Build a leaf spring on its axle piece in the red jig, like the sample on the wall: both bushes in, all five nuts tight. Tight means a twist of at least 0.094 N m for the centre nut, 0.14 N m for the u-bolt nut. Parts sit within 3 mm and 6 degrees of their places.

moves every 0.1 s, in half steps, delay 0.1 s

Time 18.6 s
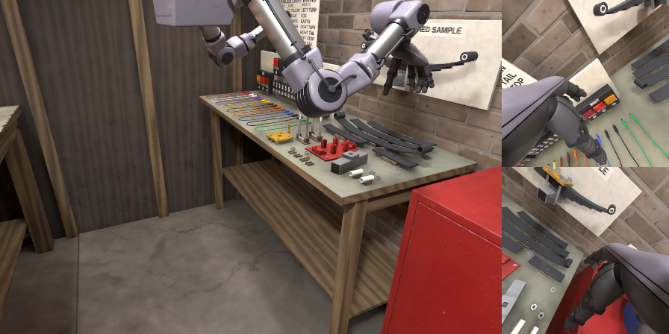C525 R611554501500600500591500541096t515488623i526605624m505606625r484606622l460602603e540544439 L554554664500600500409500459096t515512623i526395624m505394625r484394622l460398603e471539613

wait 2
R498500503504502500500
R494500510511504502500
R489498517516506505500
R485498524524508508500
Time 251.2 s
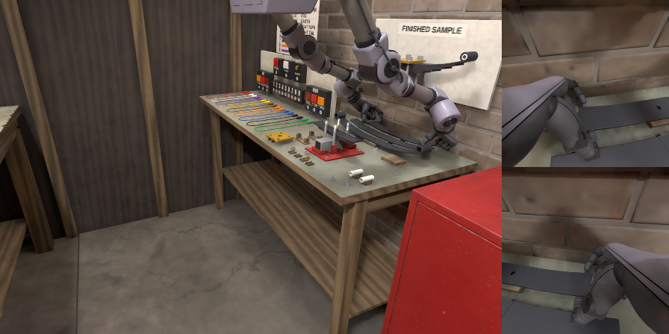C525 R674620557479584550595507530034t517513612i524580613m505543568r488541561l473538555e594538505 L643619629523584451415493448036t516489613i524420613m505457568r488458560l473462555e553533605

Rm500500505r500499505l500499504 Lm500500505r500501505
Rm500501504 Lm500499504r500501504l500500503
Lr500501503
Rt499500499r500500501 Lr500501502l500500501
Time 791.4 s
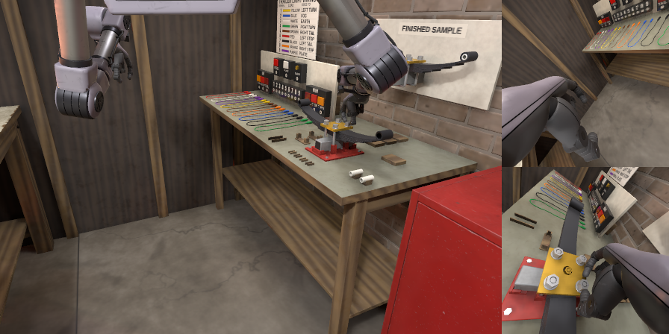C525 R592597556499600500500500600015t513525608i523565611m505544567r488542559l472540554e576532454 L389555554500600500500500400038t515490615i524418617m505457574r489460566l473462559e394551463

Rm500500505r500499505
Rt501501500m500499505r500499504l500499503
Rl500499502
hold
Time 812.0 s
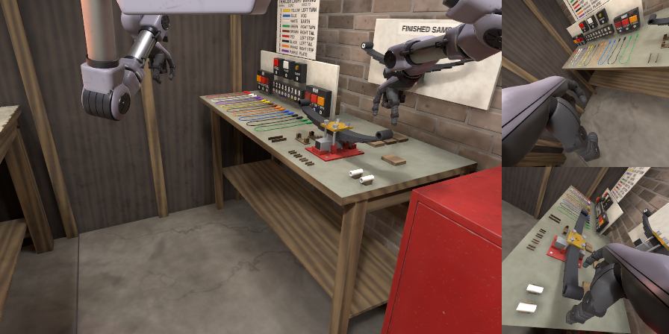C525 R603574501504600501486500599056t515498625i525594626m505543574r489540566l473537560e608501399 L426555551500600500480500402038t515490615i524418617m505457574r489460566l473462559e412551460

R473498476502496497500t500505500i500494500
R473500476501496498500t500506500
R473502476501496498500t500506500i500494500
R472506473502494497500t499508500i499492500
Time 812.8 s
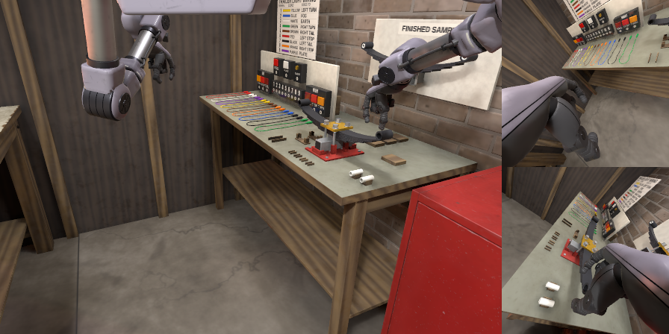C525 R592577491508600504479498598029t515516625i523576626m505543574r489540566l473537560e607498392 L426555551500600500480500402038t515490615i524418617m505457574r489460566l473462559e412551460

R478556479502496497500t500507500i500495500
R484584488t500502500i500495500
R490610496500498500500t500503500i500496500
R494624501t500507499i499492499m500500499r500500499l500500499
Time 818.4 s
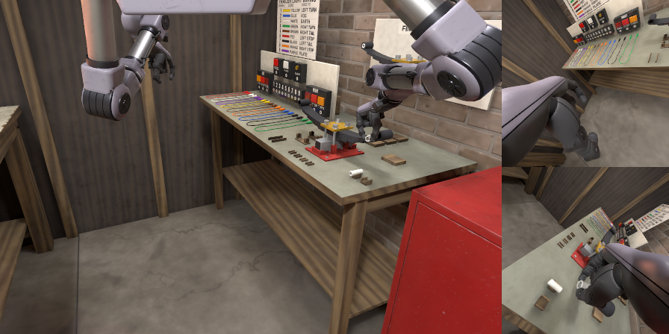C525 R591588497516598512454497589005t515532624i521558626m505545563r488543555l472540550e591522392 L426555551500600500480500402038t515490615i524418617m505457574r489460566l473462559e412551460

hold
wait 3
R498500499
hold
hold
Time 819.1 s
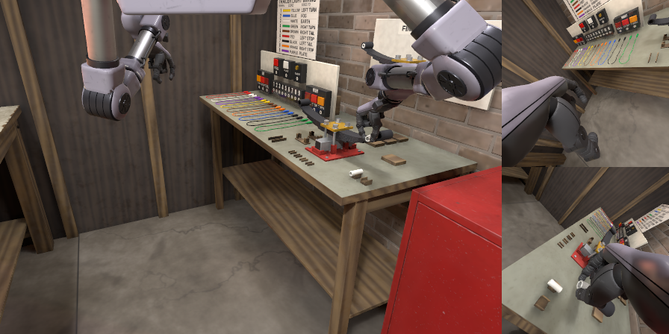C525 R591588496516598512454497589005t515532624i521558626m505545563r488543555l472540550e591522392 L426555551500600500480500402038t515490615i524418617m505457574r489460566l473462559e412551460

hold
R501502503501500498500
R504502505504500498500
R506502506
R508500503
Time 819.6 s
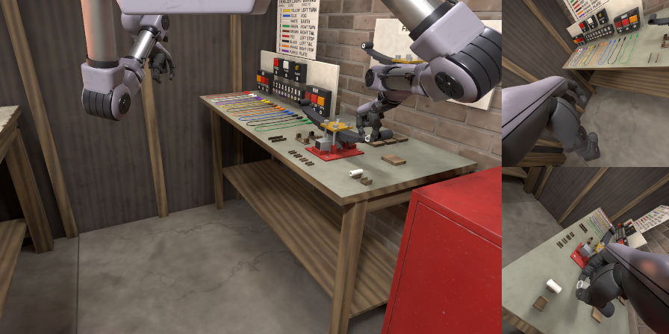C525 R591589497517598513454496588005t515532624i521558626m505545563r488543555l472540550e590522392 L426555551500600500480500402038t515490615i524418617m505457574r489460566l473462559e412551460

R505500503
R504500500
R503500502
R503500502
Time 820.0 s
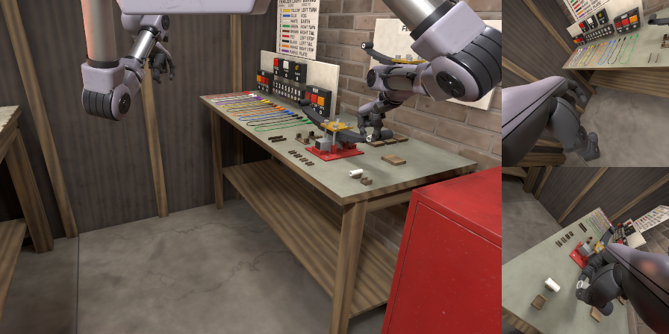C525 R592589497517598513454496588005t515532624i521558626m505545563r488543555l472540550e590522392 L426555551500600500480500402038t515490615i524418617m505457574r489460566l473462559e412551460

R503500502
R503500502t501511497
R505500503
R500500500
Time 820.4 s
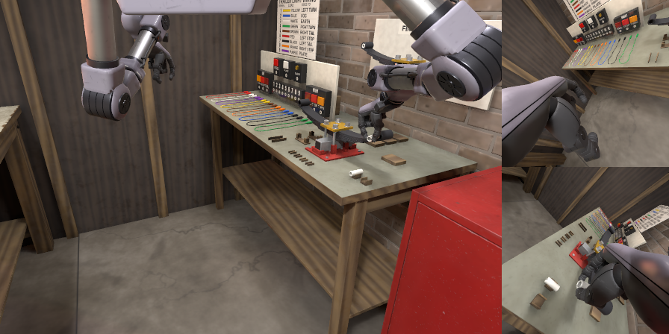C525 R593589498516598513454496588004t516532624i521558625m505545563r488543555l472540550e591522393 L426555551500600500480500402038t515490615i524418617m505457574r489460566l473462559e412551460

Rt502513496i499487495
hold
hold
hold
hold
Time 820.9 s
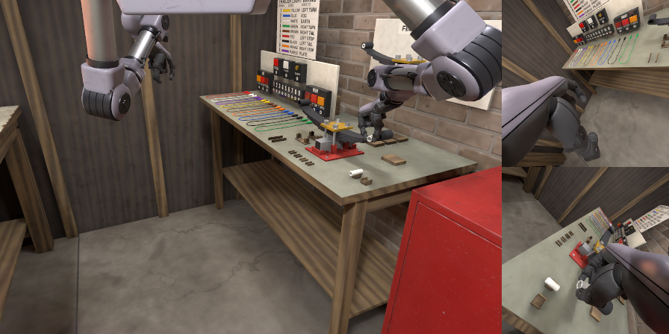C525 R593589498517598513454496589005t515532624i521558625m505545563r488543555l472540550e591522393 L426555551500600500480500402038t515490615i524418617m505457574r489460566l473462559e412551460

Rt502512497i499488496
hold
R503498499
R504498498
R505498496
R504500498t503515495i499486494
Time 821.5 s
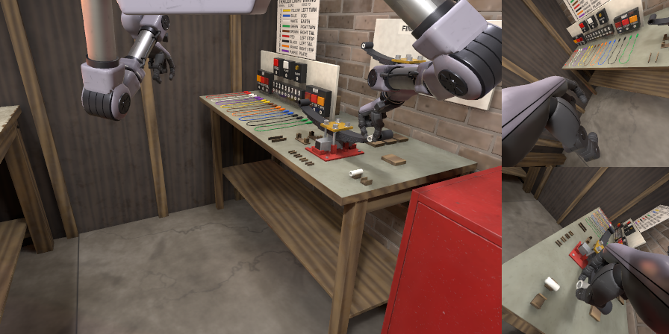C525 R593589497517598513454496589005t515532624i521558626m505545563r488543555l472540550e592521392 L426555551500600500480500402038t515490615i524418617m505457574r489460566l473462559e412551460

R504500498t503517494i499483493
R504500498t503520493i498481491
R504500498500502500500t504522492i498478490
R501500503502512501500t505524491i498476488
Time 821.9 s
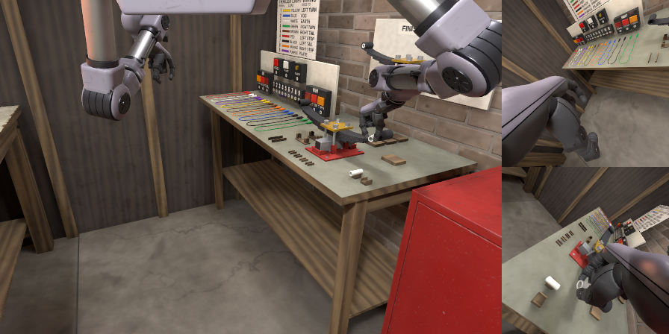C525 R594589497517598513454496589004t513533624i521558625m505545563r488543555l472540550e592520392 L426555551500600500480500402038t515490615i524418617m505457574r489460566l473462559e412551460

R499498509502522501500t506525490i498475488
R499498513500526500500
R503498514500524500500i498476488
R505498515501522498500
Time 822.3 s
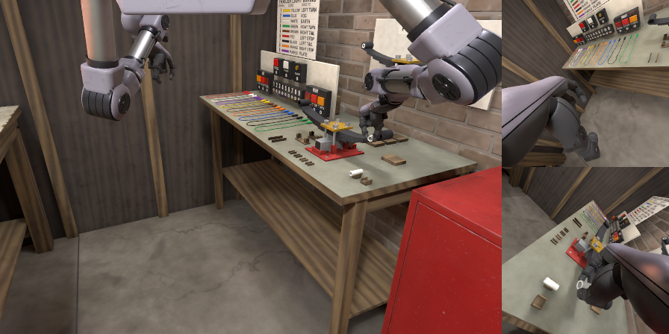C525 R593589498517598511467496594004t514533624i521558625m505545563r488543555l472540550e586526392 L425555551500600500480500402038t515490615i524418617m505457574r489460566l473462559e412551460

R504498498500492500500
hold
hold
R499502502
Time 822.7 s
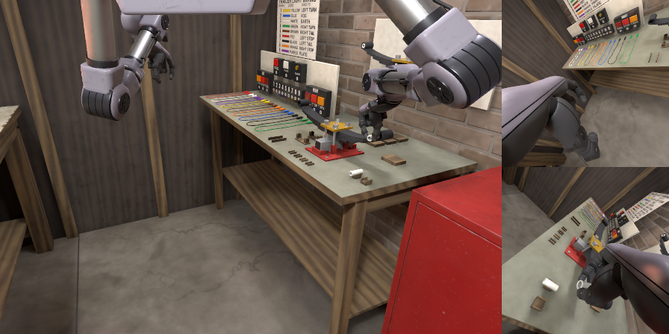C525 R593588497517598511465496594004t513533624i521558625m505545563r488543555l472540550e588524392 L426555551500600500480500402038t515490615i524418617m505457574r489460566l473462559e412551460

hold
hold
R494498498501498498500t508524491i498475488
R489498495501494498500
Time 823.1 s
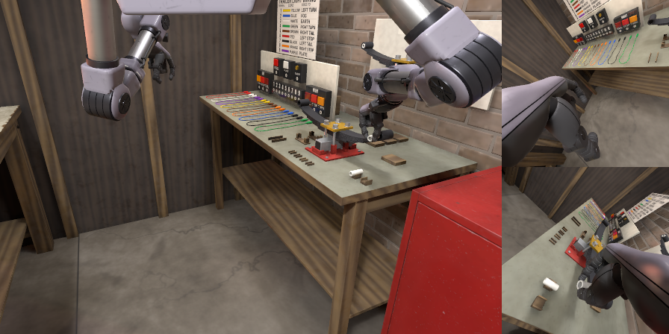C525 R593589498517598511465495594004t513533624i521558625m505545563r488543555l472540550e588524392 L426555551500600500480500402038t515490615i524418617m505457574r489460566l473462559e412551460

R490500494498486499500t507521492i498478490
R494500494498478499500t506514496i499485494
R497500498501482498500t505511497i499488496
R498502499500492500500
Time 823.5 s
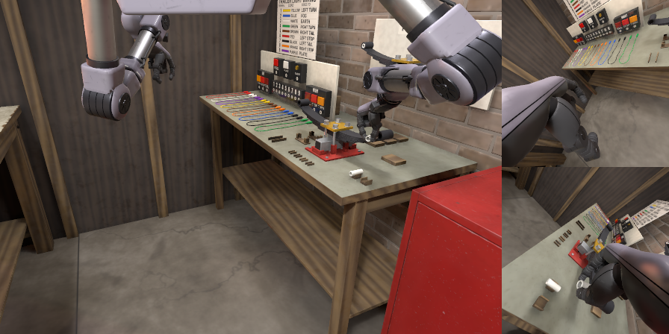C525 R591588497517598513455496589005t515532624i521558626m505545563r488543555l472540550e590522391 L426555551500600500480500402038t515490615i524418617m505457574r489460566l473462559e412551460

hold
R500500500t502512496
hold
hold
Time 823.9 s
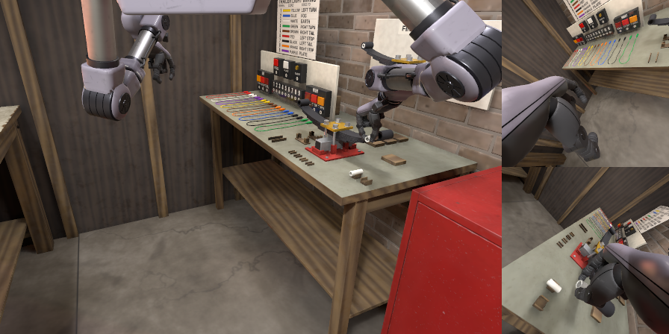C525 R591589497517598513454496589005t517532624i521559626m505545563r488543555l472540550e590522391 L426555551500600500480500402038t515490615i524418617m505457574r489460566l473462559e412551460

hold
R500500500501500498500
R502500501508500491500
R503498502513498482500
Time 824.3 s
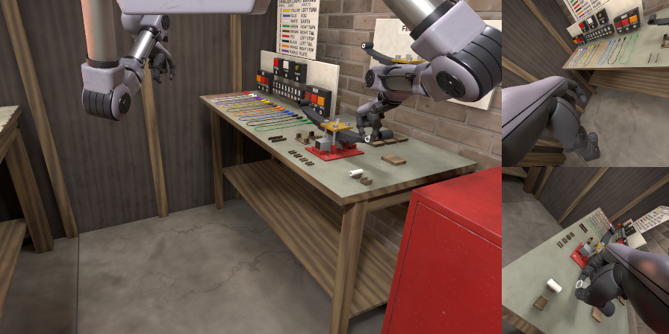C525 R591589497518597514454496588005t517532624i521559626m505545563r488543555l472540550e589522391 L426555551500600500480500402038t515490615i524418617m505457574r489460566l473462559e412551460

R503498502511498486500
R503498502t501512497
R506500502
Ri499487495
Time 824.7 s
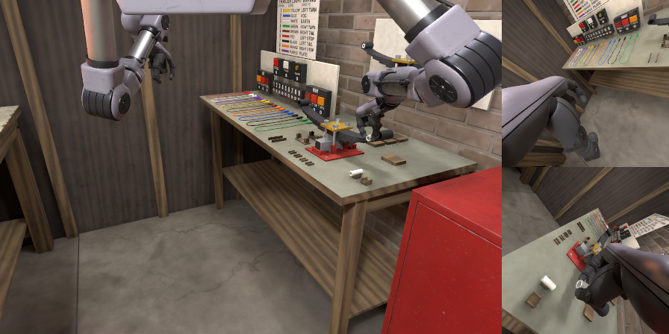C525 R592588497525595520452494588005t516532624i521559626m505545563r488543555l472540550e586524389 L426555551500600500480500402038t515490615i524418617m505457574r489460566l473462559e412551460

R503500502
R503500502
R503500502
R503498502
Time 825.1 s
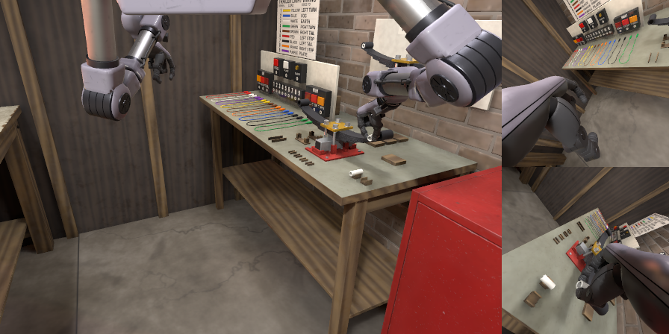C525 R593588498525595520452494588004t515532624i521557625m505545563r488543555l472540550e587523390 L426555551500600500480500402038t515490615i524418617m505457574r489460566l473462559e412551460

R503498502
R500500500
Rt502514496i499487495
Ri499486495
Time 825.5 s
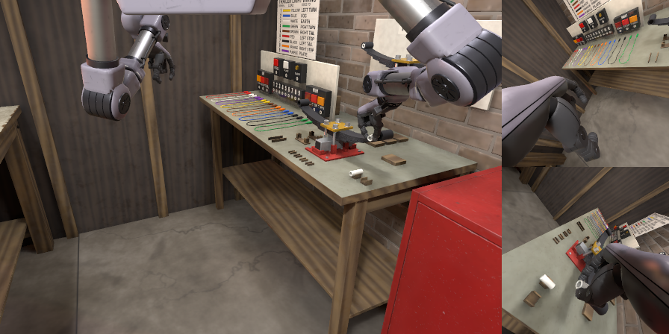C525 R593588498525595520452494588005t516532625i521558626m505545563r488543555l472540550e587523390 L426555551500600500480500402038t515490615i524418617m505457574r489460566l473462559e412551460

hold
hold
hold
Rt502513496i499487495
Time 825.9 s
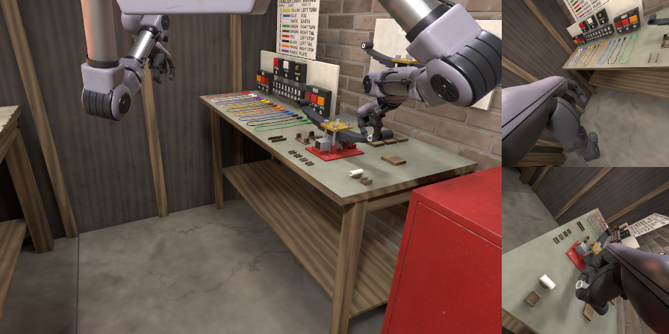C525 R593588498525595520452494588005t515532624i521558626m505545563r488543555l472540550e587523390 L426555551500600500480500402038t515490615i524418617m505457574r489460566l473462559e412551460

R503498499
R504498498
R505498496
R505500496t503515495i499485494
R505500496500502500500t504518494i499482492
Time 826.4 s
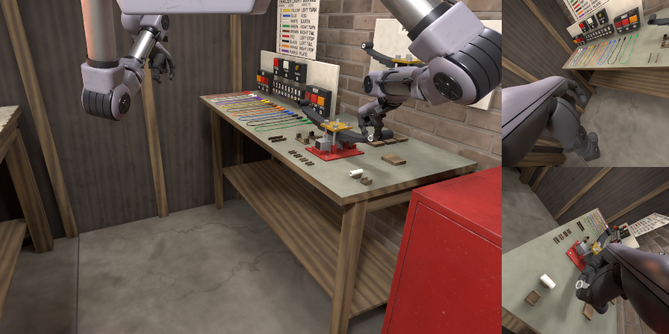C525 R593588497525595520452494588005t514532624i521558626m505545563r488543555l472540550e588522389 L426555551500600500480500402038t515490615i524418617m505457574r489460566l473462559e412551460

R504500498t504520493i498480491
R504498498t504512496i499487495
R503500499500504500500
R501500503500514500500
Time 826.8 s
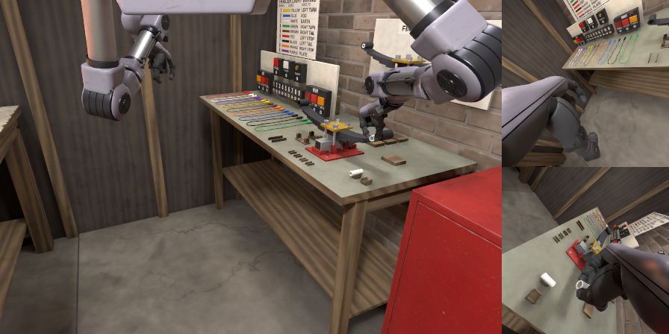C525 R594588496525595520453494588005t514532624i521558626m505545563r488543555l472540550e589521389 L426555551500600500480500402038t515490615i524418617m505457574r489460566l473462559e412551460

R497502508500522500500
R497500512500526500500
R500500512500524500500
R501502510500520500500
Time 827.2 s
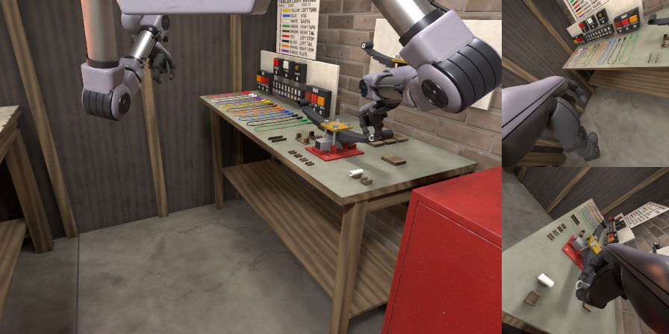C525 R594588498527595516467494594005t515531624i521558626m505545563r488543555l472540550e581529389 L426555551500600500480500402038t515490615i524418617m505457574r489460566l473462559e412551460

R504502509500516500500
R505500508
R507500507
R510502506
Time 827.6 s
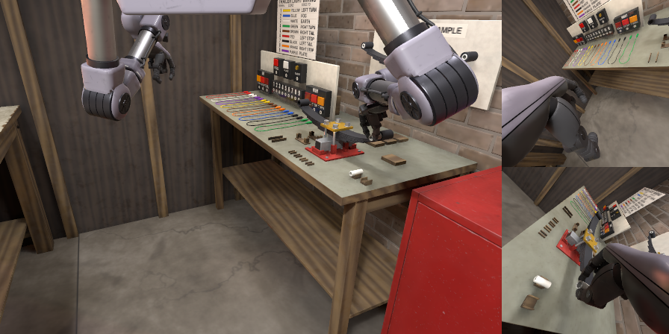C525 R595588499528595513476494597005t515531624i521558626m505545563r488543555l472540550e577532391 L426555551500600500480500402038t515490615i524418617m505457574r489460566l473462559e412551460

R510502506
R510500506
R511500505
R511498505
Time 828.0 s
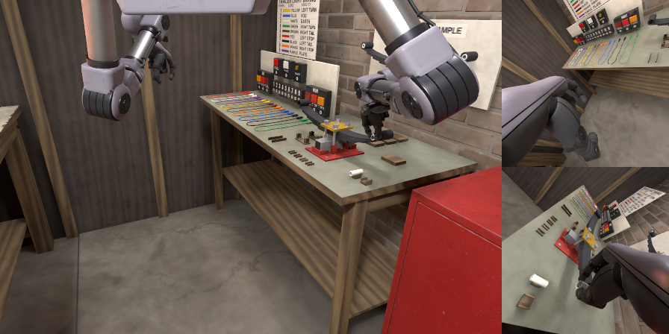C525 R597589501528595513476494597005t515532624i521557626m505545563r488543555l472540550e579532393 L426555551500600500480500402038t515490615i524418617m505457574r489460566l473462559e412551460

R510498504
R508500505
R508502505
hold
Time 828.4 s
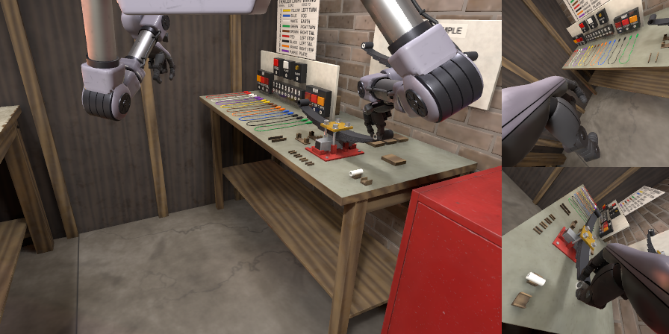C525 R599588502528595513476494597005t515531624i521558626m505545563r488543555l472540550e580531394 L426555551500600500480500402038t515490615i524418617m505457574r489460566l473462559e412551460

R503500499
hold
hold
hold
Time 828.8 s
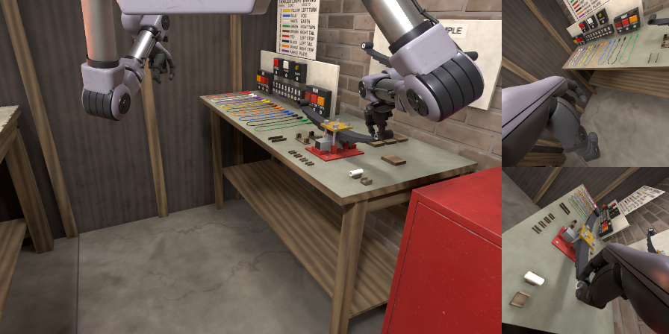C525 R600589502528595513476494597005t515531624i521558626m505545563r488543555l472540550e581531394 L426555551500600500480500402038t515490615i524418617m505457574r489460566l473462559e412551460

hold
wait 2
Rt501509498i499491497
Rt501503499i500497499
Rt500499500i500501500
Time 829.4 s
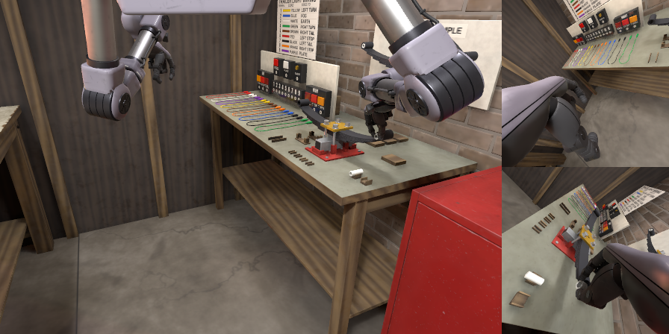C525 R600589502528595513476494597006t515531624i521558626m505545563r488543555l472540550e581531394 L426555551500600500480500402038t515490615i524418617m505457574r489460566l473462559e412551460

hold
Rt500499500i500501500
hold
Rt500497500i500503500
Rt501495500i501507500m500499504r500498503l500499503
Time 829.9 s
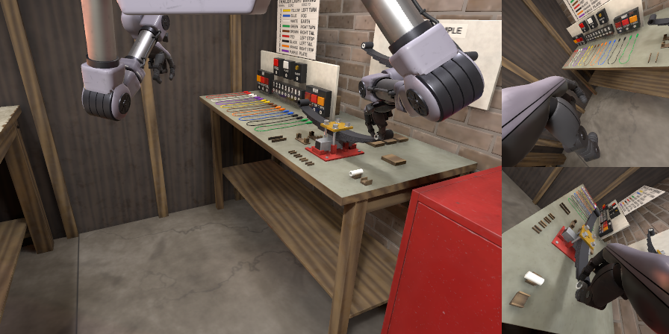C525 R600589502528595513476494597009t515529624i522560626m505545563r488543555l472540550e581531394 L426555551500600500480500402038t515490615i524418617m505457574r489460566l473462559e412551460

Rt500496500m500498507r500497506l500499504
Rt500498500i500504500m500499508r500498507l500499504
R500500500498500503500t500501500m500500506r500498506l500499505
R495498497492500516500m500500505r500499505l500499504
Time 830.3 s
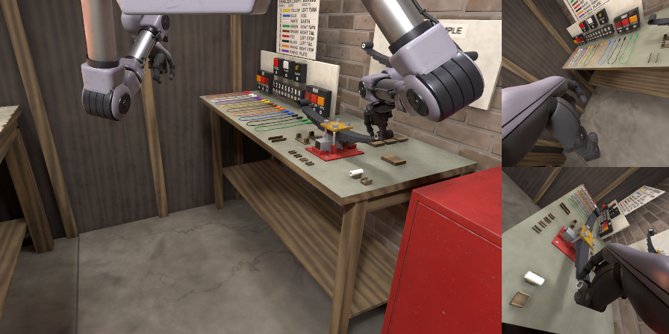C525 R599589502528595513476494597015t515525624i522567626m505543570r489541562l473539554e581531394 L426555551500600500480500402038t515490615i524418617m505457574r489460566l473462559e412551460

R492496495487500528500l500499504
R488498500487500528500m500500502
R489500507490500520500
R493500515495500511500
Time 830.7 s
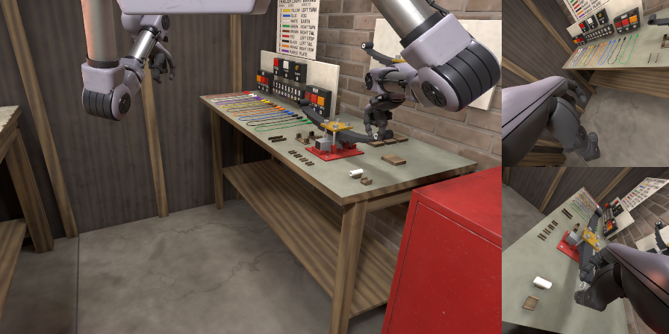C525 R597589501512599506476497597014t515526624i522567626m505543574r489540565l473538559e588527397 L426555551500600500480500402038t515490615i524418617m505457574r489460566l473462559e412551460

R500500514498500503500
hold
hold
hold
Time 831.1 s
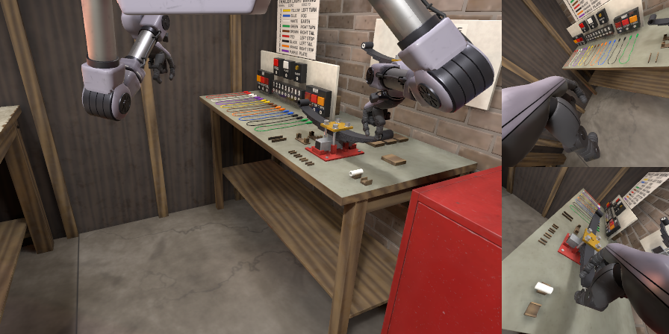C525 R597589503510599504477498597014t515526624i522567626m505543574r489540566l473538559e587528399 L426555551500600500480500402038t515490615i524418617m505457574r489460566l473462559e412551460

hold
R502500501
R505502503
R507502504
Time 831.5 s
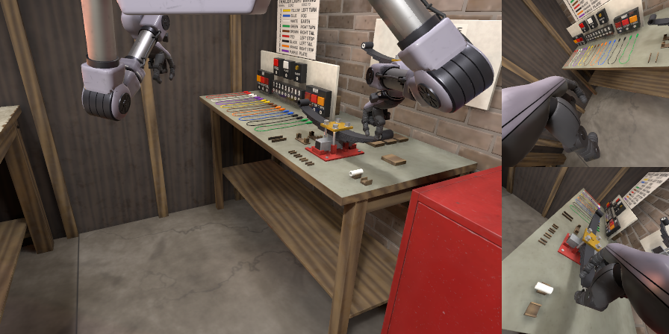C525 R597589503510599504477498597014t515526624i522567626m505543574r489540566l473538559e587528399 L426555551500600500480500402038t515490615i524418617m505457574r489460566l473462559e412551460

R507502504
R508500503
R508500503
R507500504
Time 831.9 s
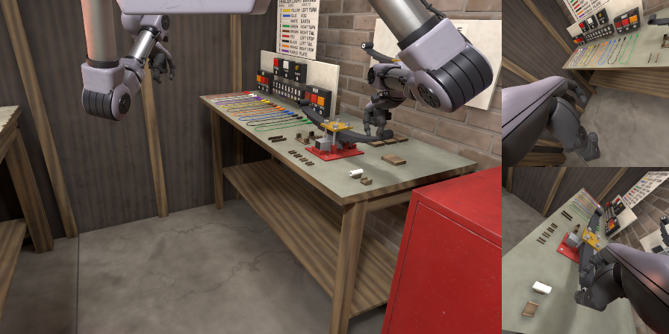C525 R598589504510599504477498597014t515526624i522567626m505543574r489540566l473538559e588528400 L426555551500600500480500402038t515490615i524418617m505457574r489460566l473462559e412551460

R507500504
R505500503
R503500502
hold
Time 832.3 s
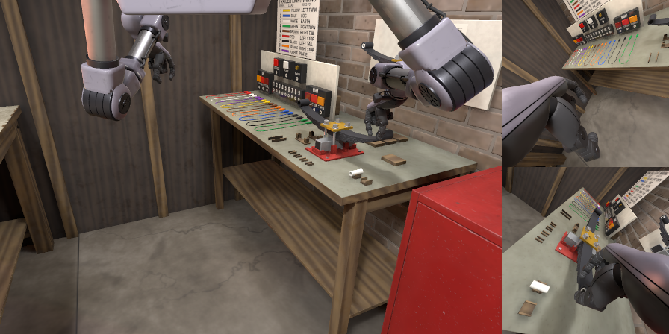C525 R599589505510599504477498597014t516526624i522567626m505543574r489540566l473538559e588528401 L426555551500600500480500402038t515490615i524418617m505457574r489460566l473462559e412551460

hold
hold
Rt499500500
hold
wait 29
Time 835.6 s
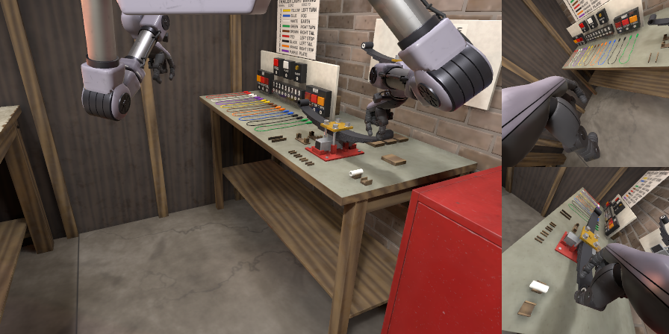C525 R599589505510599504477498597014t516527624i522567626m505543574r489540566l473538559e588528401 L426555551500600500480500402038t515490615i524418617m505457574r489460566l473462559e412551460

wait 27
R497498498
R475498491t499499500
R450502482i500501499
R424528478t500497500i500503499
